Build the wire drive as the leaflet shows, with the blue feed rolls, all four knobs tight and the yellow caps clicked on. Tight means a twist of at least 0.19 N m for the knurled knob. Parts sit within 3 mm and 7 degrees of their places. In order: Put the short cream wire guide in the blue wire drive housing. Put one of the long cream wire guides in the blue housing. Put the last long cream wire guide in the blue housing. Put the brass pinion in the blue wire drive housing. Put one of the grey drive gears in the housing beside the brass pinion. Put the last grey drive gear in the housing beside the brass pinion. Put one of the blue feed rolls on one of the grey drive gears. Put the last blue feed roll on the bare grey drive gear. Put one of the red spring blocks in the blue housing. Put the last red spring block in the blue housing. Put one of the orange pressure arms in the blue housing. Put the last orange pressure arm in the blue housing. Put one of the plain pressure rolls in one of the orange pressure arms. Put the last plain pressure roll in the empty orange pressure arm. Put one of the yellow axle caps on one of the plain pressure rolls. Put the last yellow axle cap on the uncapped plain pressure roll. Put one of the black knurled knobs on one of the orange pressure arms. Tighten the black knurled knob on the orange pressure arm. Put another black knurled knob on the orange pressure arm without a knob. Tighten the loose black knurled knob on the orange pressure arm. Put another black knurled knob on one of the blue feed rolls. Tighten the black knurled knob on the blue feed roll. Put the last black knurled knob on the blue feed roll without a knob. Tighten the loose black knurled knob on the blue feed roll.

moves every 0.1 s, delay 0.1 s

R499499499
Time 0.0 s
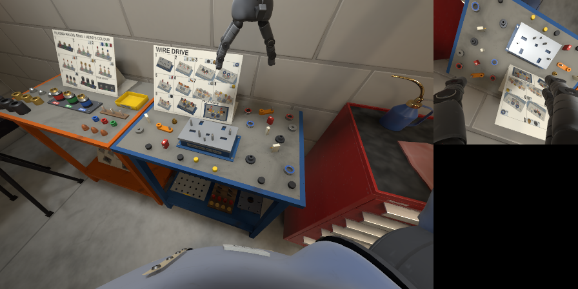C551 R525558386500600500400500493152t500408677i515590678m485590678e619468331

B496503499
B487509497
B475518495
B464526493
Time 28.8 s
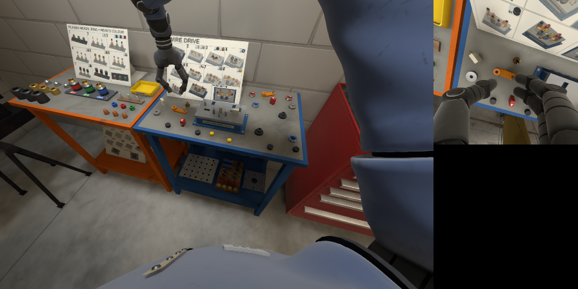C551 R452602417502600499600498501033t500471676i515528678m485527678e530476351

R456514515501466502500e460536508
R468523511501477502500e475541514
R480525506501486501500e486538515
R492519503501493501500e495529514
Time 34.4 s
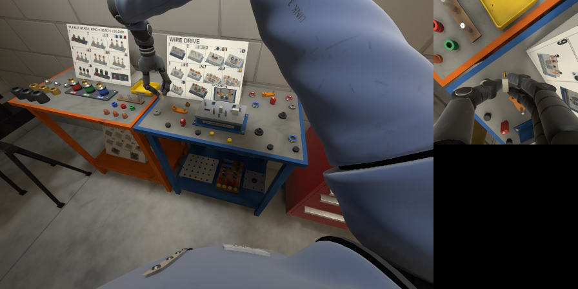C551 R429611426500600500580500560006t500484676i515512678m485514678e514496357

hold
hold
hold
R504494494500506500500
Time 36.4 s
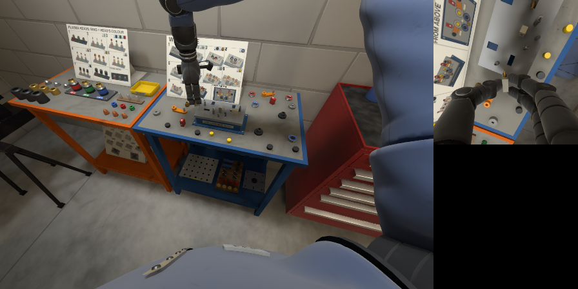C551 R479604399504600509496509400006t500484676i515512678m485514678e576492362

R523500497500526499500e504481489
R513505498500515499500
R506508499
R502507498
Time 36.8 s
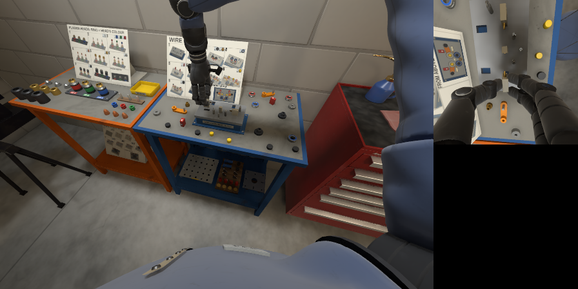C551 R488605398507599507464509407006t500484676i515512678m485514678e578482357

hold
hold
hold
hold
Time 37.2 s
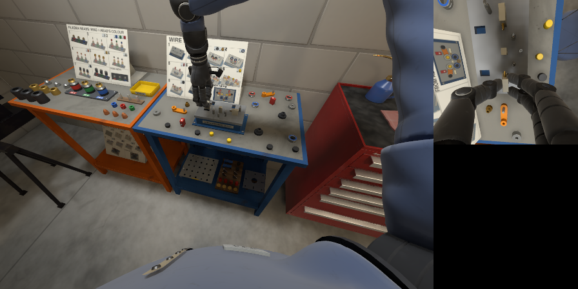C551 R489606398507599507464509407006t500484676i515512678m485514678e579484357

hold
hold
R498499499
hold
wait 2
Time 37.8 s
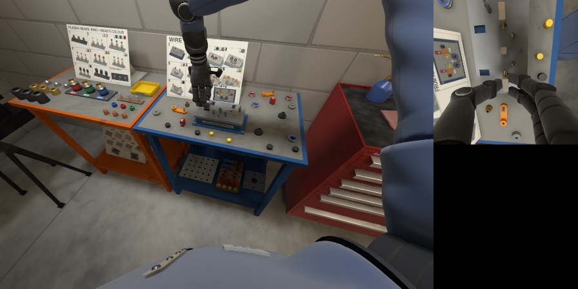C551 R488606398507599507464509407006t500484676i515512678m485514678e578484357

R499501499
R498504498
R498504498
R498503498
R498502498
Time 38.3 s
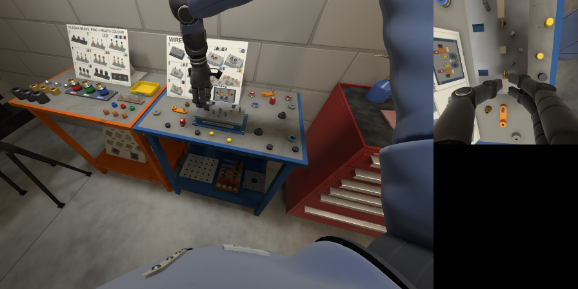C551 R488608397507599507464509407006t500484676i515512678m485514678e578485358

R498500497
R497499497
hold
R499500499498500501500
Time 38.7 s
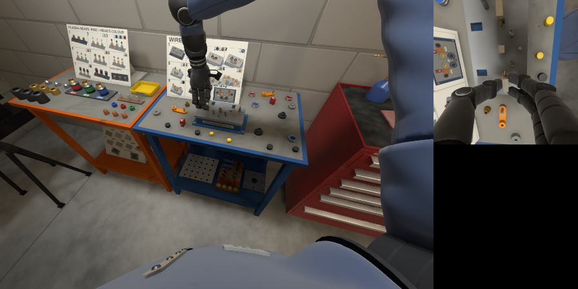C551 R487608397507599507464509407006t500484676i515512678m485514678e578485358

R500501501497500503500t500516493m500485494
R502501502496500504500
R502501502495500504500
R501502501495500504500
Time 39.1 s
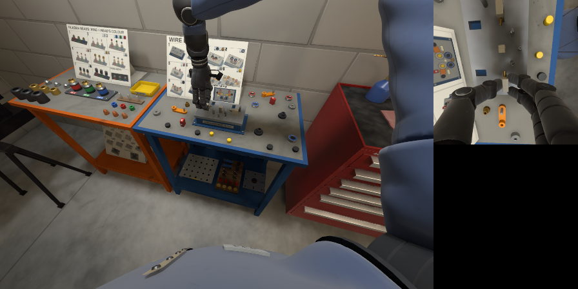C551 R488609397504600504463505407006t500484676i515512678m485514678e581487359

R501503501496500503500
R501504500498500502500
R500503500499500501500
R499501499499500501500
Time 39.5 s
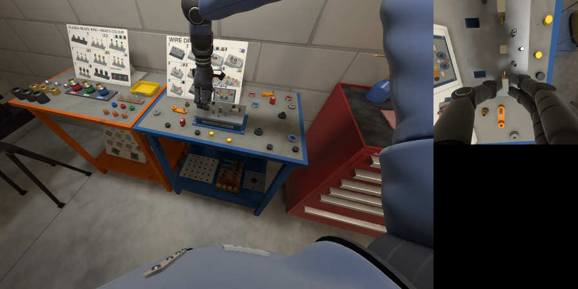C551 R488611398500600498464498407006t500484676i515512678m485514678e584491360

hold
hold
Rt500512496i500489496m500489496
Rt500504499i500496499m500496499
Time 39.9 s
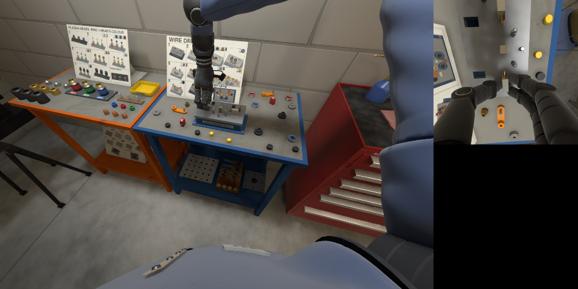C551 R488611398499600497464496407006t500484676i515512678m485514678e585491360

Rt500499500i500501500m500501500
Rt500498500i500502500m500502500
Rt500497500i500503500m500503500
Rt500496500i500504500m500504500
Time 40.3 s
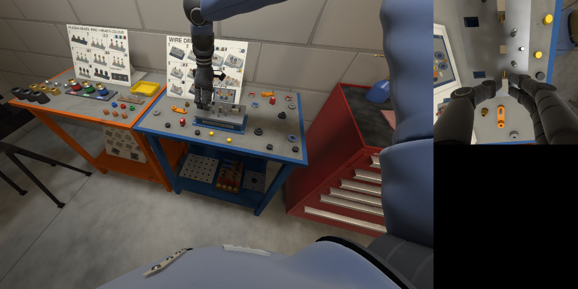C551 R488611398499600497464496407009t500482677i515513678m485515678e585491360

Rt500494500i500508500m500506500
Rt500497500m500504500
hold
Rm500501500
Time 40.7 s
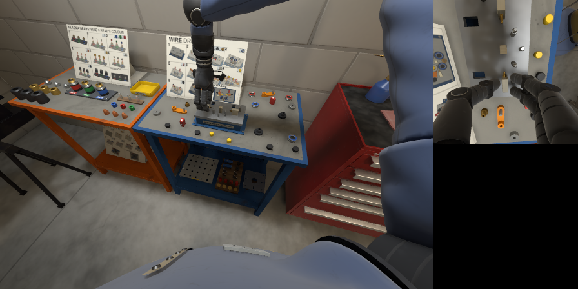C551 R488611398499600497464496407021t500477677i515520678m485521678e585492360

hold
hold
R499495499
R499490499
R499481499e499490495
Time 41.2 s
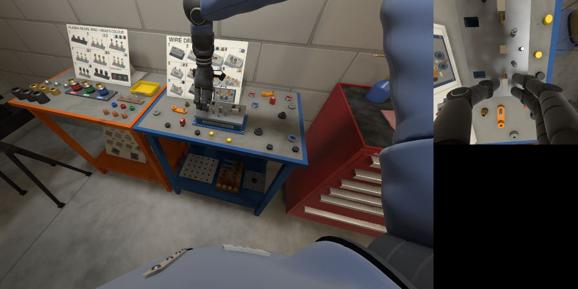C551 R488610398499600497464496407022t500477677i515522678m485521678e585491360

R497476500500502500500e497487494
R490479506500509500500
R482488515500517500500t500497500i500503500m500503500
R472495526499526500500
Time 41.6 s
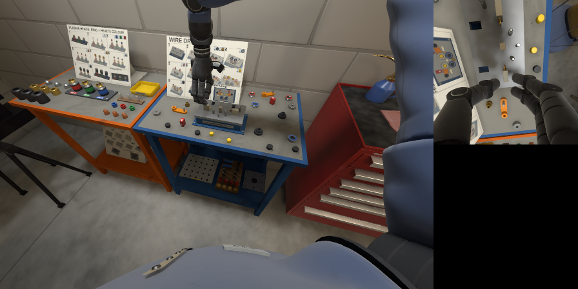C551 R486602401498600497455496411022t500477677i515522678m485521678e584487358

R464500535499534500500e457506509
R460507539500539500500e451509510
R460512538501540500500e456522514
R466523533501536501500e465534517
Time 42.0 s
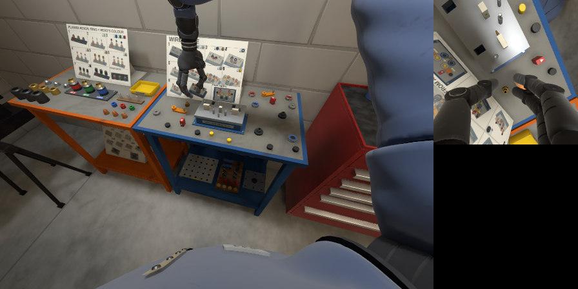C551 R471604415497600497418495443028t500474677i515524679m485524678e568490362

R474530527501529501500
R482529518502519500500
R488524509502511500500
R493515502502505501500
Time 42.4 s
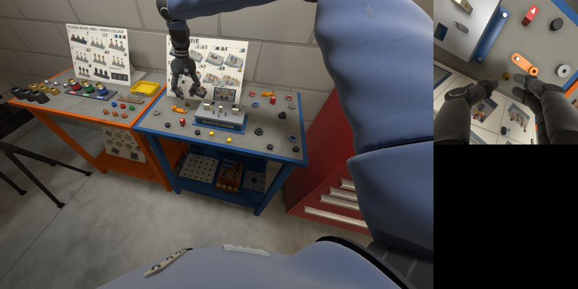C551 R461615426496600498403495477028t500474677i515524679m485524678e555502367

R498508499501502501500
R500502499
hold
hold
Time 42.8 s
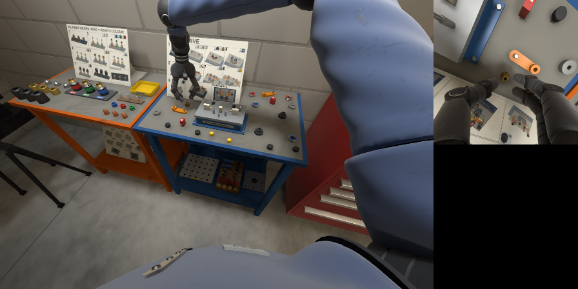C551 R461619426495600499402495480028t500474677i515524679m485524678e555506369

hold
R500505499
R500511499
R501516498
R501516498
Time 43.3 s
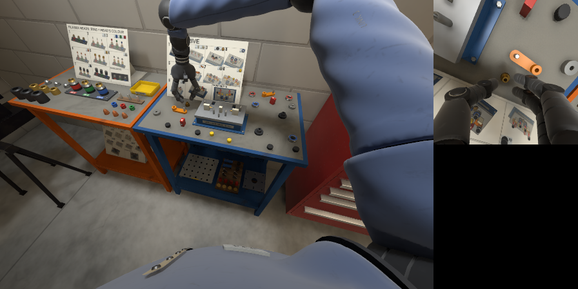C551 R461621426495600499402495480028t500474677i515524679m485524678e555508369

R501512499
R500507499
hold
R499500498
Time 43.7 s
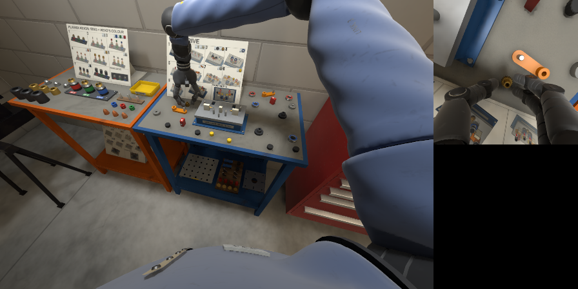C551 R461627426495600499402495480028t500474677i515524679m485524678e555511370

Rt500505500i500495500m500496500
Rt500506500i500494500m500495500
Ri500494500m500495500
Rt500506500i500494500m500495500
